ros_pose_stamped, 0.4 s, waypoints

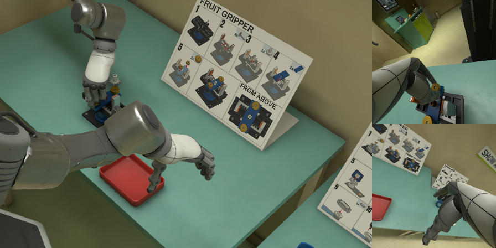R 471 -457 257, 0 0 -100, 100 0 0, 104, tips 9 -10 133, 25 112 135, 7 113 135, -11 113 131. L 448 -6 98, 0 2 -100, 57 82 1, 9, tips 16 -33 134, 16 -69 136, 7 -47 69, -11 -46 61. Base. Camera 93 -1075 1132, 38 60 -70, 89 -45 9
right_pose: {position: {x: 0.4708, y: -0.4567, z: 0.2566}, orientation: {x: -0.707, y: -0.707, z: 0.000, w: 0.002}}
right_gripper: {position: 0.1037}
right_thumb: {thumb_x: 0.0088, thumb_y: -0.0099, thumb_z: 0.1331}
right_index: {index_x: 0.0249, index_y: 0.1123, index_z: 0.1349}
right_middle: {middle_x: 0.0065, middle_y: 0.1127, middle_z: 0.1353}
right_ring: {ring_x: -0.0114, ring_y: 0.1131, ring_z: 0.1313}
left_pose: {position: {x: 0.4476, y: -0.0058, z: 0.0978}, orientation: {x: -0.300, y: -0.954, z: -0.007, w: 0.005}}
left_gripper: {position: 0.0090}
left_thumb: {thumb_x: 0.0157, thumb_y: -0.0329, thumb_z: 0.1341}
left_index: {index_x: 0.0163, index_y: -0.0688, index_z: 0.1355}
left_middle: {middle_x: 0.0075, middle_y: -0.0474, middle_z: 0.0687}
left_ring: {ring_x: -0.0112, ring_y: -0.0460, ring_z: 0.0606}
base: {forward: 0.0000, left: 0.0000, turn_left: 0.000}

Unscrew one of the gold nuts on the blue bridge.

right_pose: {position: {x: 0.4710, y: -0.4568, z: 0.2565}, orientation: {x: -0.707, y: -0.707, z: 0.000, w: 0.003}}
left_pose: {position: {x: 0.4483, y: -0.0064, z: 0.0971}, orientation: {x: 0.014, y: -1.000, z: -0.003, w: 0.001}}
left_gripper: {position: 0.0000}
left_thumb: {thumb_x: 0.0166, thumb_y: -0.0483, thumb_z: 0.1300}
left_index: {index_x: 0.0186, index_y: -0.0525, index_z: 0.1305}
left_middle: {middle_x: 0.0065, middle_y: -0.0492, middle_z: 0.0679}
left_ring: {ring_x: -0.0112, ring_y: -0.0459, ring_z: 0.0609}
base: {forward: 0.0000, left: 0.0000, turn_left: 0.001}
